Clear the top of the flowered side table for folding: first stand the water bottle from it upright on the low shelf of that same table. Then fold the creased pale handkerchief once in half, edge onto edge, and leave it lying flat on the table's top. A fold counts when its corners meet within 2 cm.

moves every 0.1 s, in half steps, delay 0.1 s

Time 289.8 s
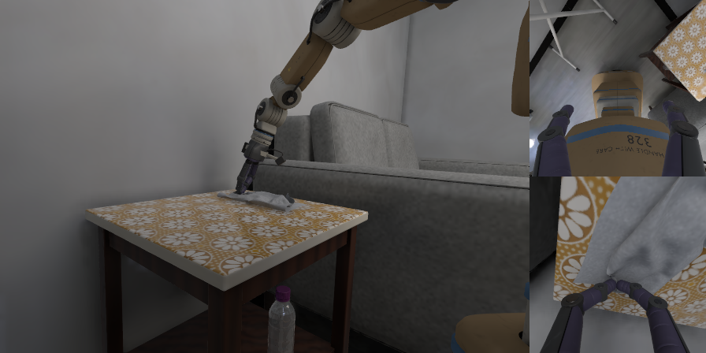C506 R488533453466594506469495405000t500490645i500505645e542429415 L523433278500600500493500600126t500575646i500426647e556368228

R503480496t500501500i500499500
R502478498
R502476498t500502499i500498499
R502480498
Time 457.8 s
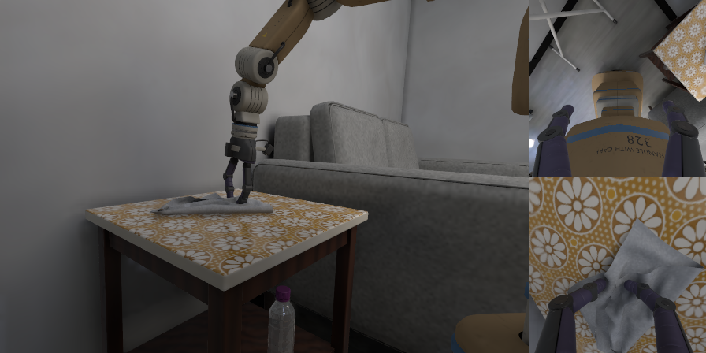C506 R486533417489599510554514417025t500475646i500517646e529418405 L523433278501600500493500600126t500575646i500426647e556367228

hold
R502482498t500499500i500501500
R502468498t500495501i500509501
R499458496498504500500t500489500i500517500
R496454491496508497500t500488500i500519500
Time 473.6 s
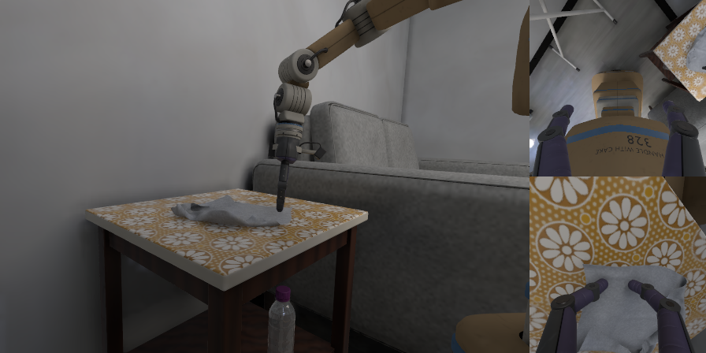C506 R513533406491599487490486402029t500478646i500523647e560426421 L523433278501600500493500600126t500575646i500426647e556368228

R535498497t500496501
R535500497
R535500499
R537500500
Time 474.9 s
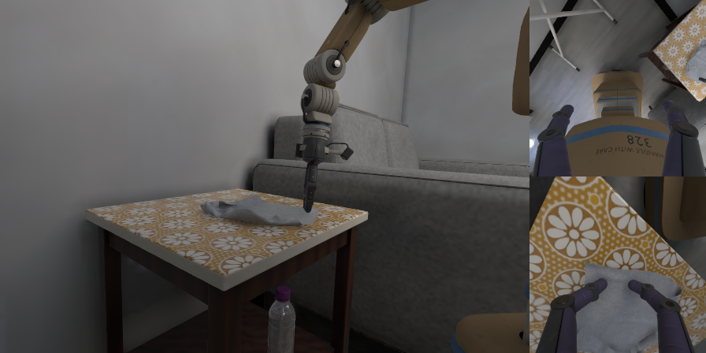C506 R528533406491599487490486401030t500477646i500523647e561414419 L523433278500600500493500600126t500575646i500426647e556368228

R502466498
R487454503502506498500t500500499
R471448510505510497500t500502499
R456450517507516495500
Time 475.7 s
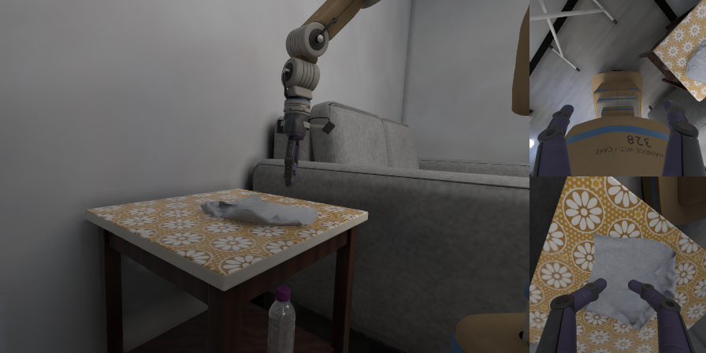C506 R516519411494600493476492403031t500476646i500523647e558406416 L523433278500600500493500600126t500575646i500426647e556368228

R443462521509520494500
R449466518509518496500
R462474515507514497500
R478482508
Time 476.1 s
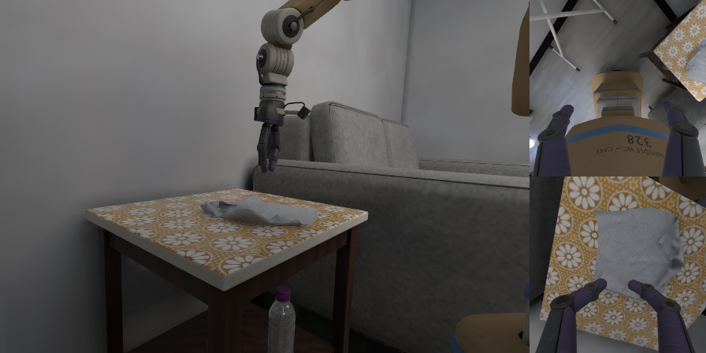C506 R503511416498600501461500408031t500476646i500523647e547404411 L523433278500600500493500600126t500575646i500426647e556368228

hold
hold
hold
R502508511492504509500
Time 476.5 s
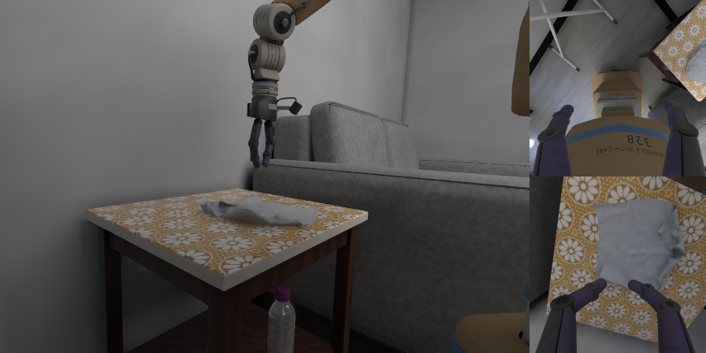C506 R501510417498600502459501409031t500476646i500523647e546403410 L523433278500600500493500600126t500575646i500426647e556368228

R503520525485510515500
R507530536478512518500
R508534539476512519500
R508536540475514523500
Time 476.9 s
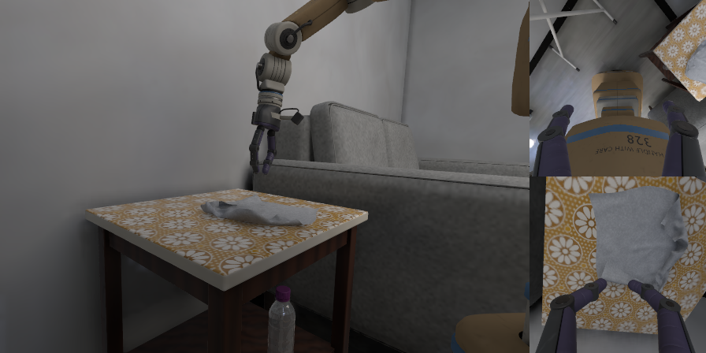C506 R501515422488599490454485412031t500476646i500523647e553410415 L523433278500600500493500600126t500575646i500426647e556368228

R506538538475514523500
R506542530480512518500
R505548524485508515500
R502544511
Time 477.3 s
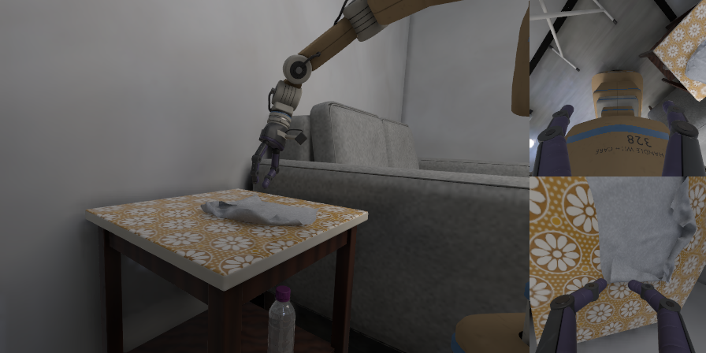C506 R502526430471592474450462422031t500476646i500523647e561426421 L523433278500600500493500600126t500575646i500426647e556368228

R502532502497502504500
R502514498
R504502499502502500500
hold
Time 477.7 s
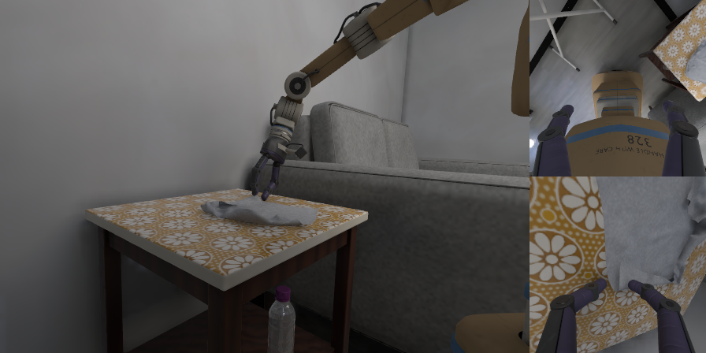C506 R501531431470592473450461423031t500476646i500523647e562433422 L523433278500600500493500600126t500575646i500426647e556368228

hold
R502494490
R497494483
R494494480
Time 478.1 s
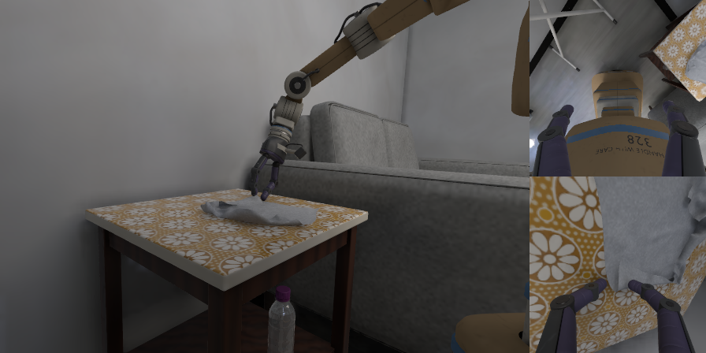C506 R500531429470592474450461423031t500476646i500523647e562433422 L523433278500600500493500600126t500575646i500426647e556368228

R494494480
R493492482
R492492482
R493494482
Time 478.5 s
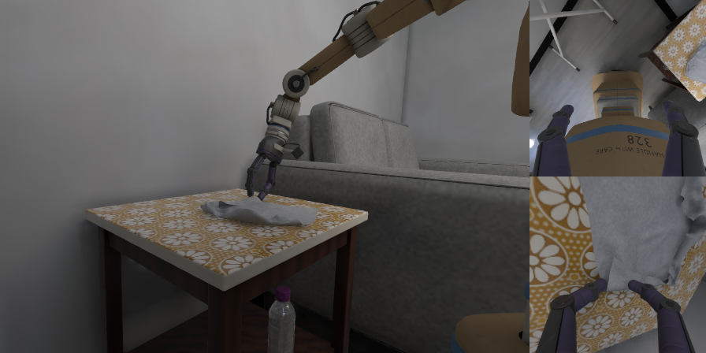C506 R498531426470592474450461423031t500476646i500523647e560431421 L523433278500600500493500600126t500575646i500426647e556368228

R494494480
R494494480
R493492482
hold
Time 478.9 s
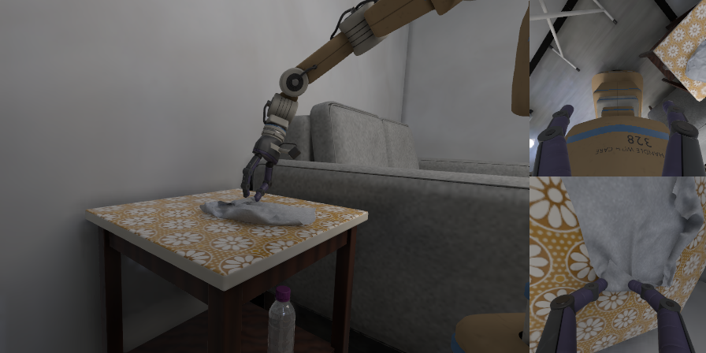C506 R496531422470592474450461423031t500476646i500523647e559431421 L523433278500600500493500600126t500575646i500426647e556368228

R501494494
hold
hold
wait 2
R506494499
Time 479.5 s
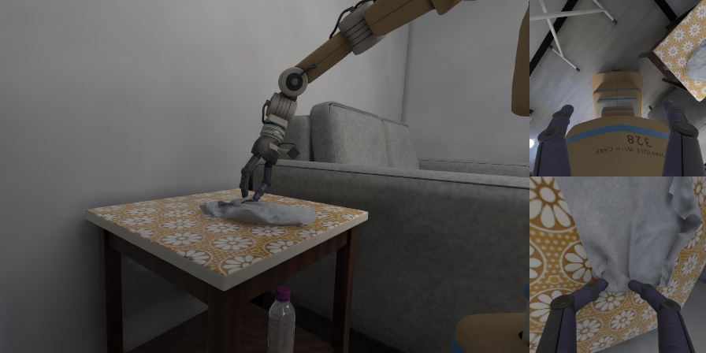C506 R495531422470592474450461423031t500476646i500523647e559430421 L523433278500600500493500600126t500575646i500426647e556368228

R506492499
hold
hold
hold
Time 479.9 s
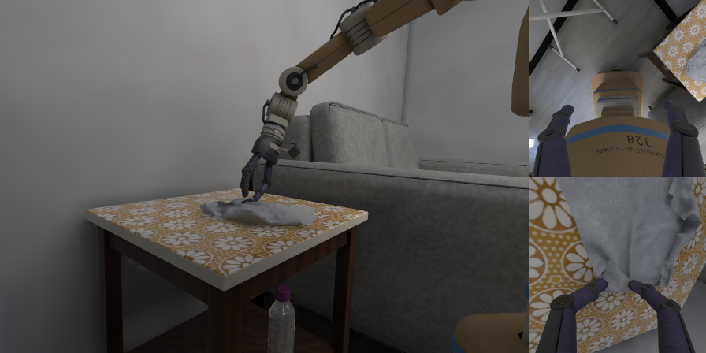C506 R496530422470592474450461423031t500476646i500523647e559431421 L523433278500600500493500600126t500575646i500426647e556368228

R511484508
R516472513498498500500
R515466505
R516466493
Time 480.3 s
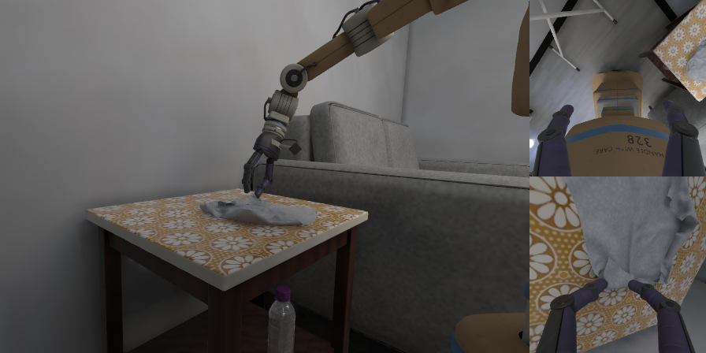C506 R497527424470591473450460423031t500476646i500523647e561431421 L523433278501600500493500600126t500575646i500426647e556368228

R515462489
R517464487
R513468488
R508480491
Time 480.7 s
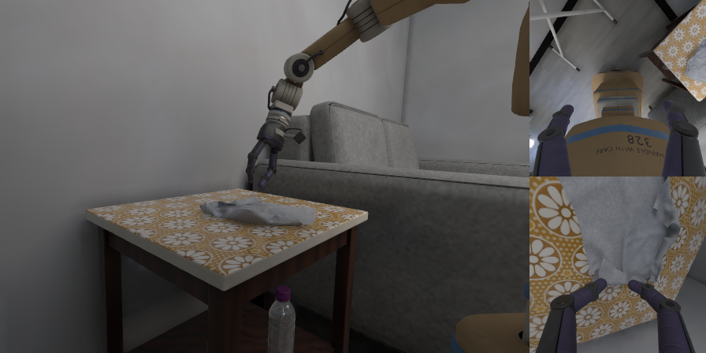C506 R499521422470591473450461423031t500476646i500523647e563423421 L523433278501600500493500600126t500575646i500426647e556368228

hold
hold
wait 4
R500498498
hold
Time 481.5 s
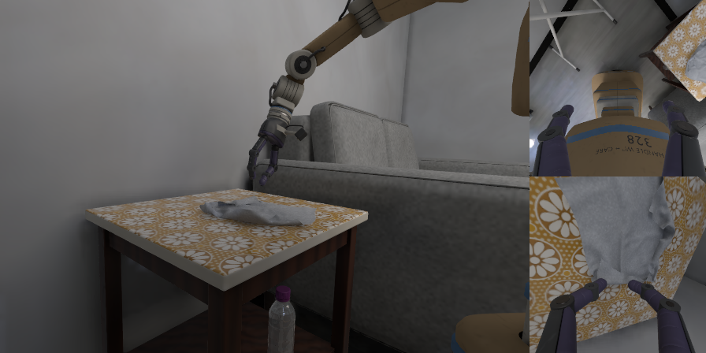C506 R500520422470591472450461423031t500476646i500523647e563421421 L523433278500600500493500600126t500575646i500426647e556368228

hold
hold
R504502491
R503508484
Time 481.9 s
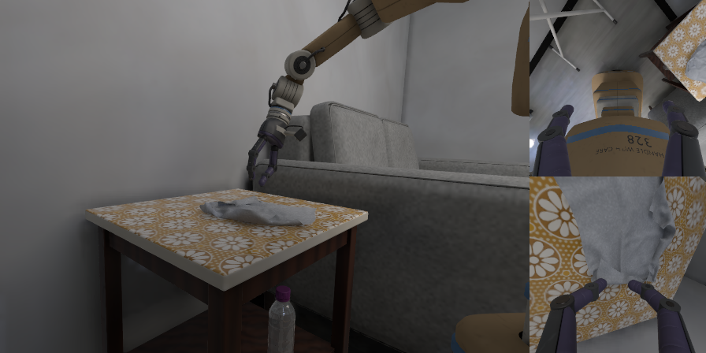C506 R499520421470591472450461423031t500476646i500523647e563421421 L523433278500600500493500600126t500575646i500426647e556368228

R503512484
R503512484
R504512482502502500500
R504512482
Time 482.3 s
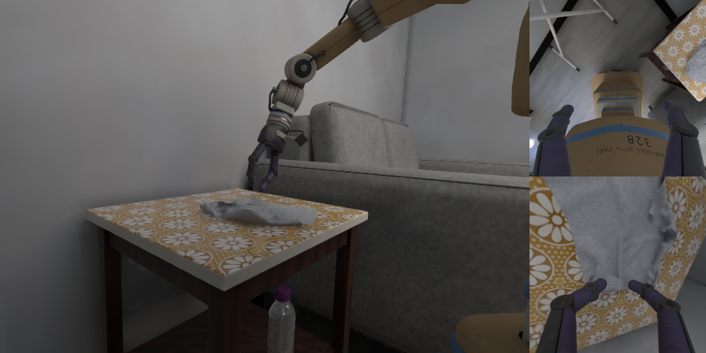C506 R499523418470591473450461423031t500476646i500523647e563423421 L523433278500600500493500600126t500575646i500426647e556368228

R503512484
R503514486
R500514492
R499516496
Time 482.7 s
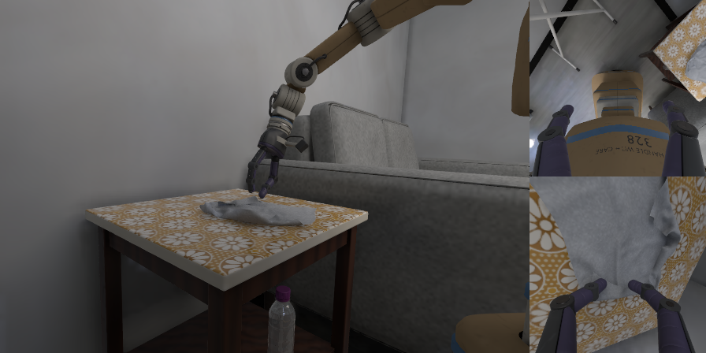C506 R500527415470592473450461423031t500476646i500523647e563425421 L523433278500600500493500600126t500575646i500426647e556368228

R496516501
R492512507
R489504512
R487498512
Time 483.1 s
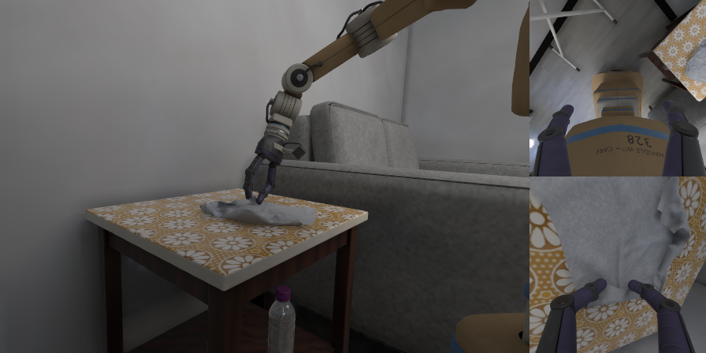C506 R498531417470592473450461423031t500476646i500523647e563432422 L523433278500600500493500600126t500575646i500426647e556368228

R487496512
R485496511
R487496512
R488496510
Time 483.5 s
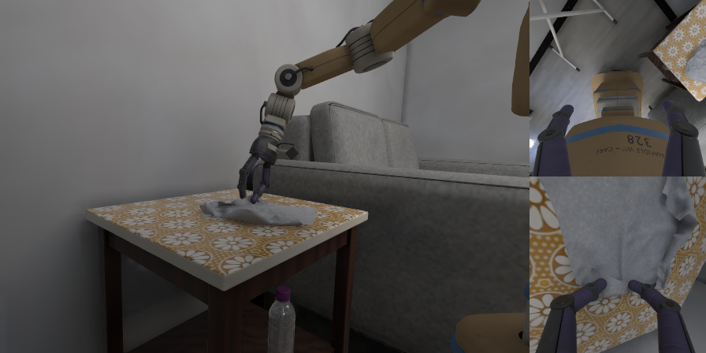C506 R494531420470591473450461423031t500476646i500523647e563442421 L523433278500600500493500600126t500575646i500426647e556368228

R488496510
R486494509
hold
hold
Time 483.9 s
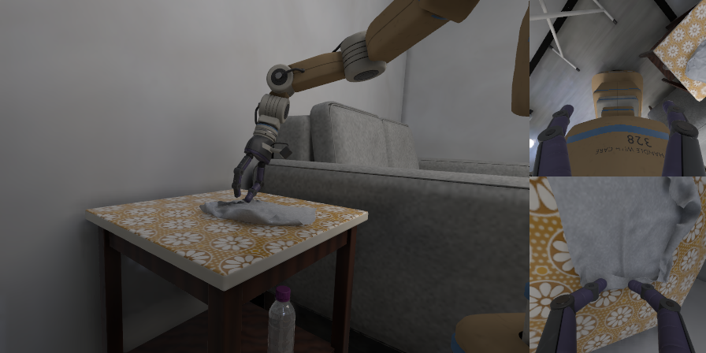C506 R491531422470591473450461423031t500476646i500523647e559447419 L523433278500600500493500600126t500575646i500426647e556368228

R502496498
hold
hold
hold
R497496505502500500500
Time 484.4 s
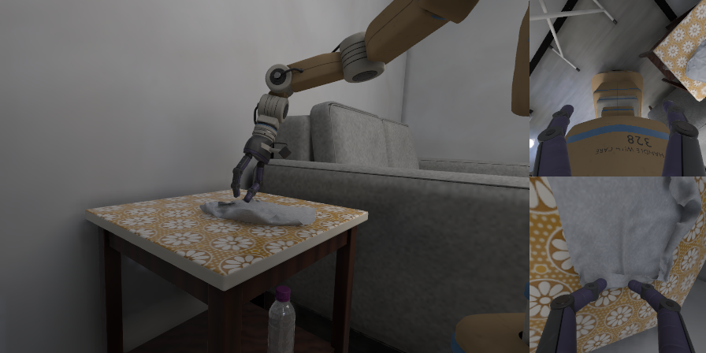C506 R491531422470592473450461423031t500476646i500523647e558448419 L523433278500600500493500600126t500575646i500426647e556368228

R489498512504502501500
R485498513506502501500
R485498513508500502500
R485496513508500502500
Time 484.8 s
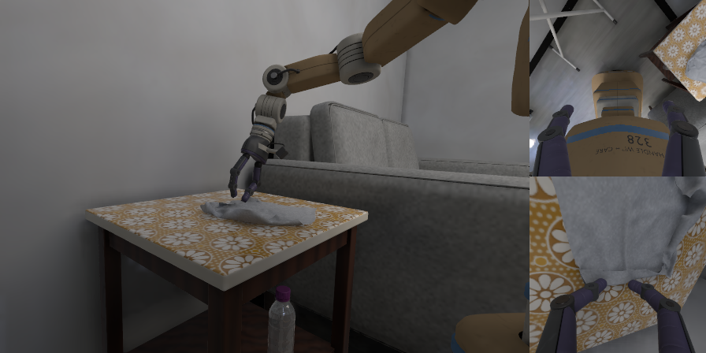C506 R488531424470592476449463422031t500476646i500523647e555449418 L523433278500600500493500600126t500575646i500426647e556368228

R485498513506502501500
R485498513506502501500
R485498513506502501500
R485496513508502500500
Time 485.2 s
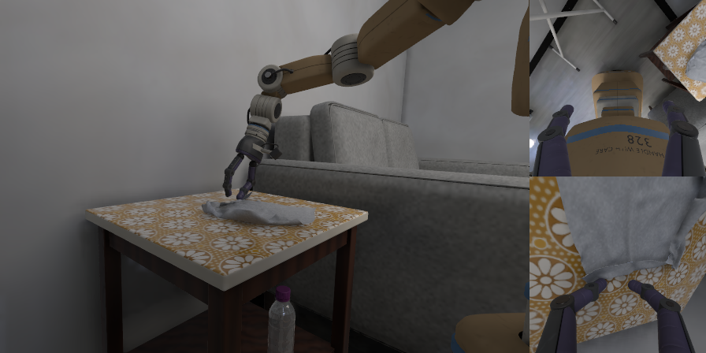C506 R485531428469593479449465421031t500476646i500523647e551451416 L523433278500600500493500600126t500575646i500426647e556368228

R485496513508502500500
R485496515508502502500
R485496513506502501500
R485496513508502502500
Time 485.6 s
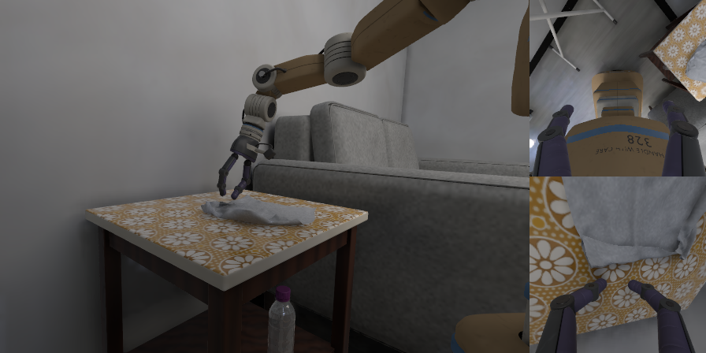C506 R481531431468594484448469420031t500476646i500523647e547451415 L523433278500600500493500600126t500575646i500426647e556368228

R487496512
R492496507504500501500
hold
R502496498502500500500
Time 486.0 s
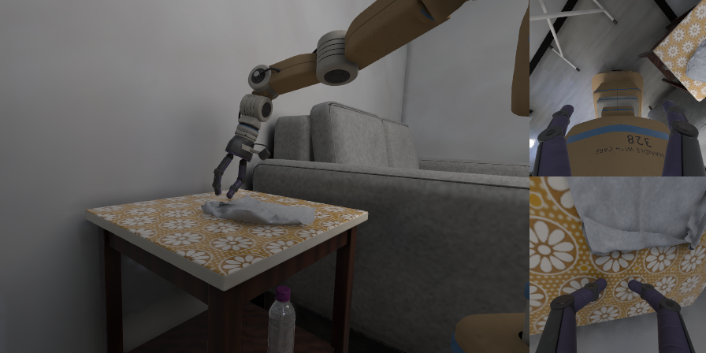C506 R478531434468594488448472419031t500476646i500523647e542451412 L523433278500600500493500600126t500575646i500426647e556368228

hold
R503492496t500495500i500506500
R503476496t500483500i500518500
R503458495502500500500t500482500i500519500
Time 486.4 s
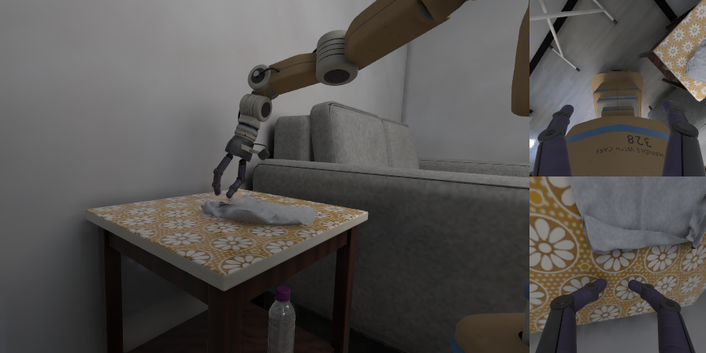C506 R478531434468594488448472419037t500473646i500526647e543450413 L523433278500600500493500600126t500575646i500426647e556368228

R506448491507492497500
R508448483511484496500
R507462477518478493500
R510478473522472492500
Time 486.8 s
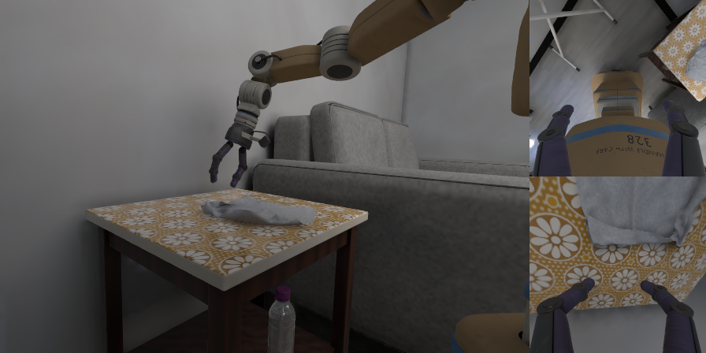C506 R478522433470595491452477416068t500457646i500542647e545447415 L523433278501600500493500600126t500575646i500426647e556368228

R508490473522470492500
R508492473524470493500
R508494473524470493500e496490501
R510496473524470491500e494488499
